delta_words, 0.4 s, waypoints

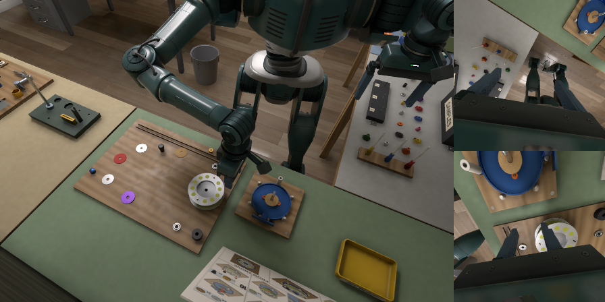R 31 613 350, 0 100 -1, -44 -1 -90, 47. L 390 405 456, 0 100 0, -98 0 19, 110. Base. Camera 681, 2 81 58, 100 -2 0

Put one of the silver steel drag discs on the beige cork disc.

R left 137 away 63 tipaway 0 L right 0 tipaway 0 B500500500
